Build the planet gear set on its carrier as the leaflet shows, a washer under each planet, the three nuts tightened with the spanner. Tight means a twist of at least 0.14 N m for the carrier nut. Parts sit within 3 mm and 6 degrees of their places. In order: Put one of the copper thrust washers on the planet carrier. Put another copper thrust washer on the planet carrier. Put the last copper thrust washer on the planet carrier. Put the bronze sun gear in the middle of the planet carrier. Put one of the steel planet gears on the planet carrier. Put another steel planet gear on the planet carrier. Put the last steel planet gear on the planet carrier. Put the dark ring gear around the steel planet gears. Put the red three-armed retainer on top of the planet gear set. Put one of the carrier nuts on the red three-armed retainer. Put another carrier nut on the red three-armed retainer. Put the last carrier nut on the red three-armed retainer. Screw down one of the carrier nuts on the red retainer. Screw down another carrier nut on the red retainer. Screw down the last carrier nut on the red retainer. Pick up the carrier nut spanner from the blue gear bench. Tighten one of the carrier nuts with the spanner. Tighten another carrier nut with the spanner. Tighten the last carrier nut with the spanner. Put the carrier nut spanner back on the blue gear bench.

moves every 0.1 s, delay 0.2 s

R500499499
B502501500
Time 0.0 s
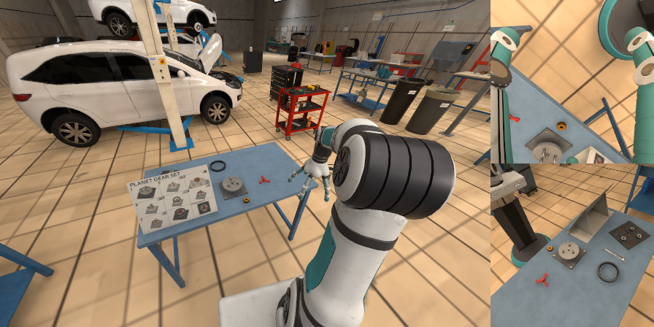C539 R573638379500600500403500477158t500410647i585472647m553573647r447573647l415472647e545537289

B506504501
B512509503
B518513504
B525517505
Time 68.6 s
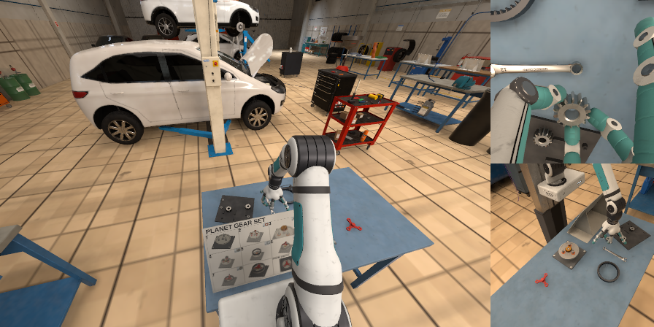C539 R540696397500600500428500430033t500476647i594470643m515520647r485520647l404469642e538560329

R554492479499526499500
R553492479499527499500
R553492479500527499500
R550493479500526500500
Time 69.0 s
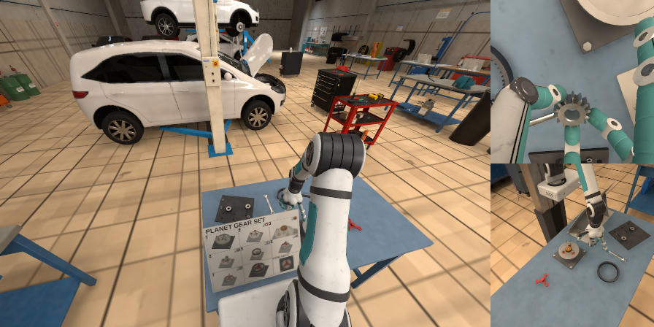C539 R563693388500600500407500464033t500476647i594470643m515520647r485520647l404469642e548555322

R545495480500523500500
R538501483499513499500
R530505487499504499500
R520506491
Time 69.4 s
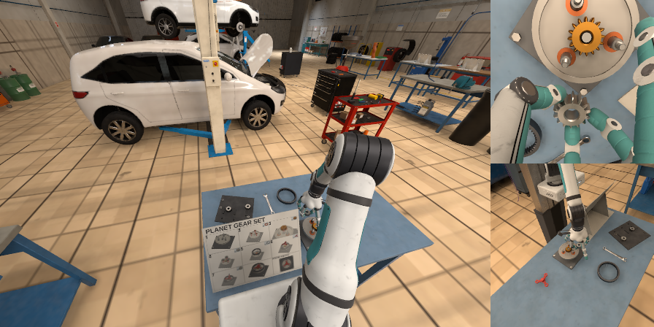C539 R584691380499600500400499500033t500476647i594470643m514520647r485520647l404469642e557553317

R511504495
R505501497
hold
hold
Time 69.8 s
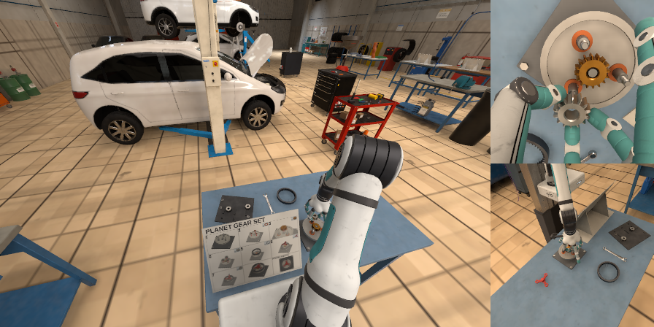C539 R592694377500600500400500501033t500476647i594470643m514520647r485520647l403469642e562554317

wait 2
R499499499
R498499499
Ri500500499m495491495r505491495
hold
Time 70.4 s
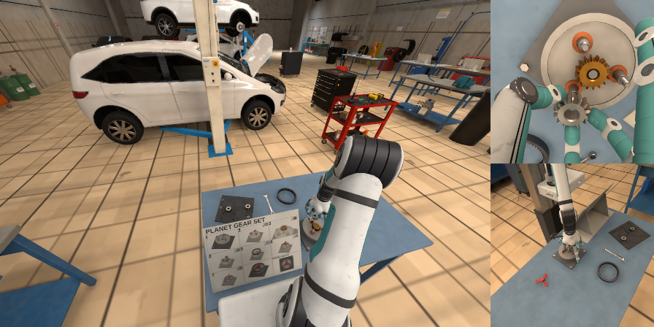C539 R592694377500600500400500501033t500476647i594470643m514520647r485520647l403469642e562554317

Ri499500500
Rt500511495i496501502m495492496
R500500498
R499505498501498500500
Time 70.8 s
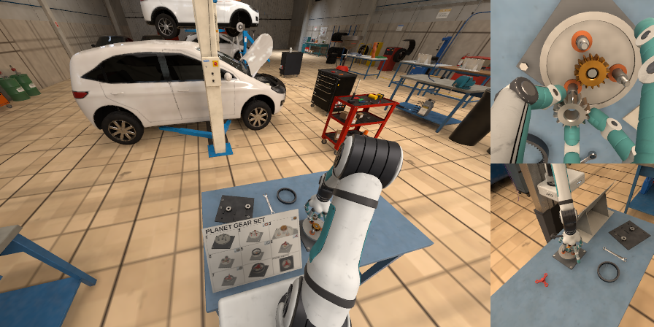C539 R592694377500600500400500501033t500476647i593470644m515520646r485520646l403469642e562554317

R499511497501496499500
R500513498
R500511499
R501509499
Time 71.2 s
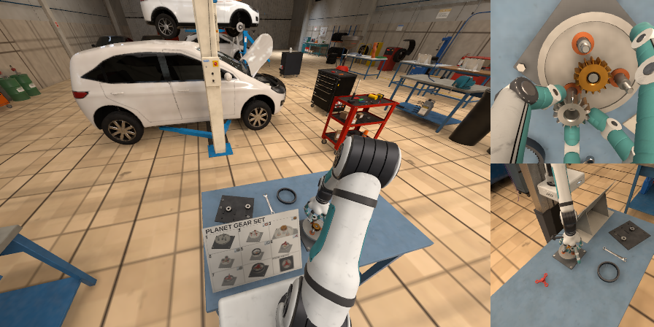C539 R591697376501600500400501498033t500476647i590471645m515520646r485520646l403469642e563555318

R500509499
R500509499
R500508499
R500504499
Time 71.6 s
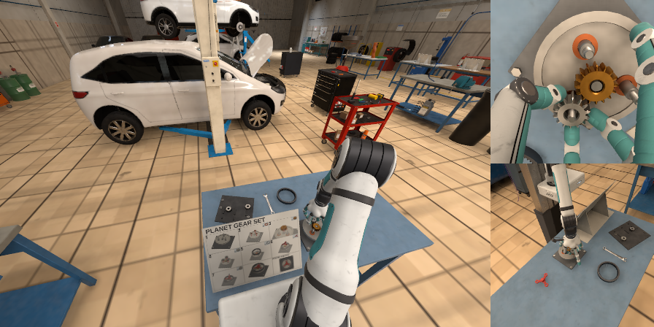C539 R592702376501600500400501497033t500476647i590471645m514520646r485520646l403469642e564558321

hold
hold
Rt500508496m496494497r504493497l498499499
Rt500503499m499498499r501498499l499500500
Rt500499500m500501500r500501500
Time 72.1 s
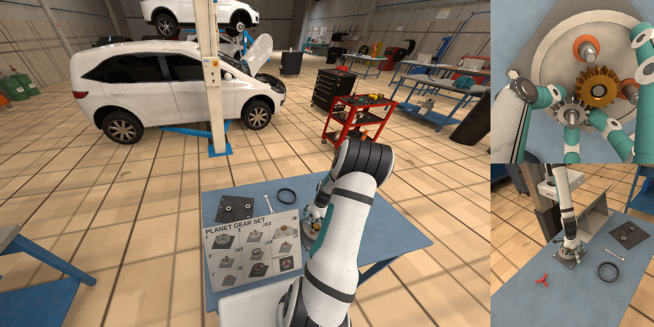C539 R592704376501600500400501497033t500476647i590471645m515520646r485520646l403469642e565559322

R500500499l501500501
Rt500499500m500501500r499500500
Rm501500500r499501500
Rt500497500i501500499m502502500r498503500l498500499
Rt500495500m502503500r497504500
R500499499t500496499r496504500
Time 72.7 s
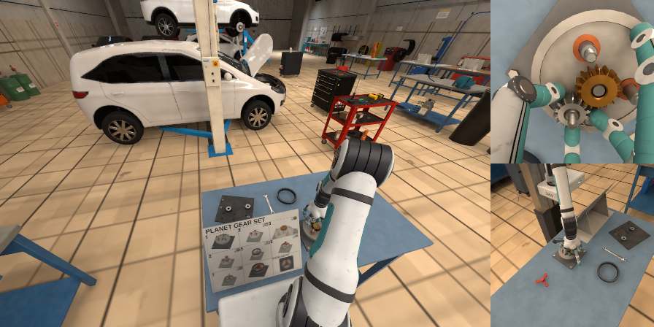C539 R592704376501600500400501497038t500473647i590471645m516522647r484522646l403469642e565559322

Rt500499500m501501500
R500497499r498503501
R500488499r500500501
R498479500i508497496r501499500l494498496
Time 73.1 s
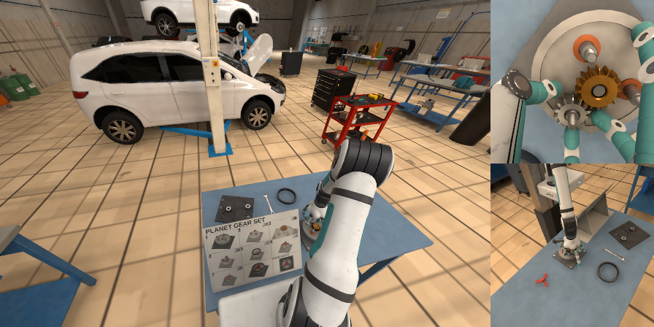C539 R592704376501600500400501497045t500469647i591471644m517524647r481525646l402469641e565559322

R493477504i512496493r502498500
R485480510t500499500i516495490m500501500r501499500l490496492
R473490520500501500500i514495490l493497494
R462501528500502500500i509497492
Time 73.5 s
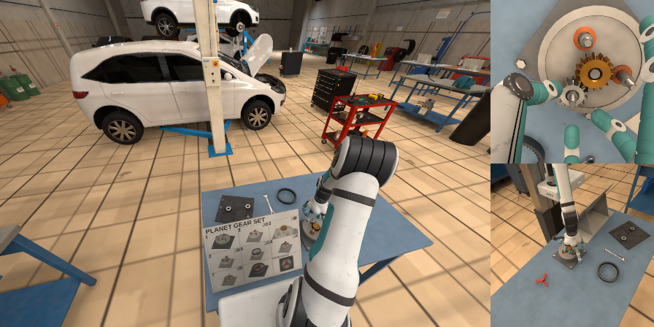C539 R590696378501600501400501498045t500470647i600468639m518524647r482525647l398467639e562555319

R456505531500503500500l495498495
R454504531500503501500i503499497m501500500r500501500l495498495
R453504531500503501500i502499498
R452505531l497499498
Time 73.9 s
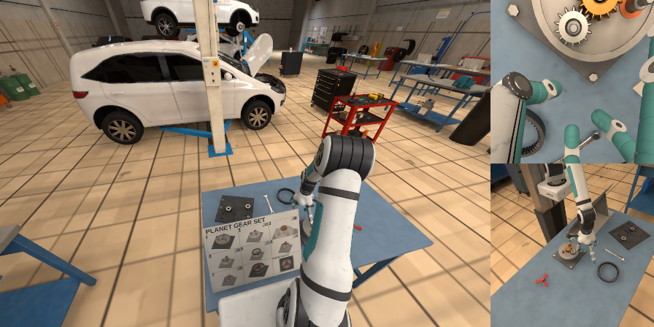C539 R573696390502600500400502501046t500469647i608465633m518525647r482525647l391464632e555557323

R450505527500502501500i504499496
R448506521501503501500t500499500i504499496m500501500
R446506513501503500500
R445505507501503500500i502499498r499500500
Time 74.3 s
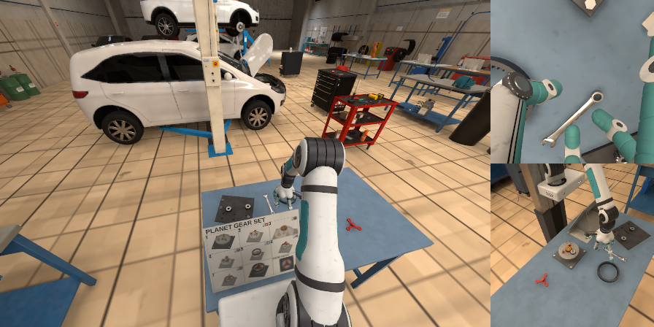C539 R551699403501600499400501505046t500469647i609465633m518525647r482525647l387463629e545563331

R445504503500502501500
R444503500500502501500m501501500r499501500
R444504499500503501500i504499496
R447505499501503501500
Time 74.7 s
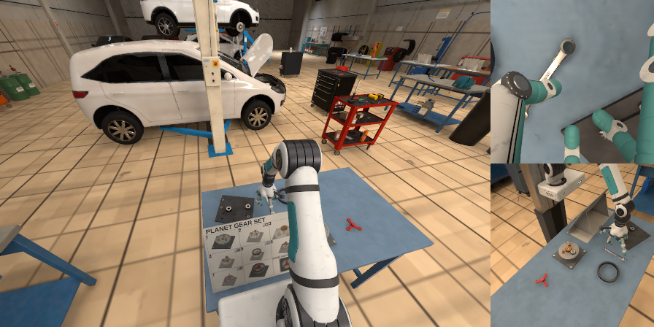C539 R527701406501600500400501509048t500468647i609465633m518526647r481525647l387463629e534566334

R457507500
R470508501500501501500
R486509501
R496508501
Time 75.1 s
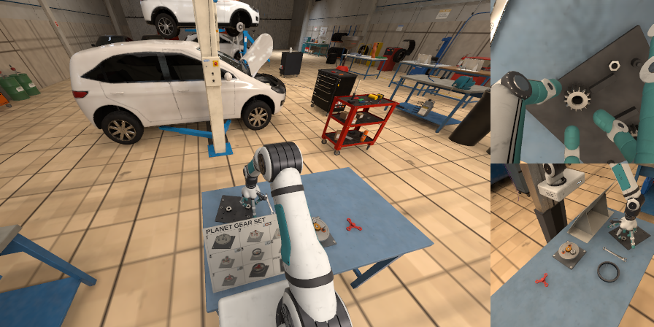C539 R505705407501600500401501513049t500468647i609465633m519527647r481526647l387463629e522570336

R501505499
hold
hold
hold
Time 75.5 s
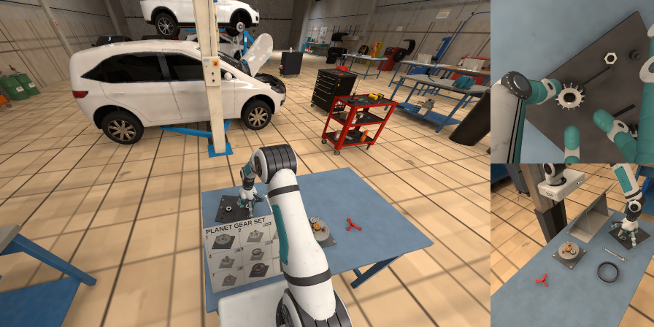C539 R503707407500600500401500513049t500468647i609465633m519527647r481526647l387463629e521572337

hold
hold
R502499500
hold
R502499499
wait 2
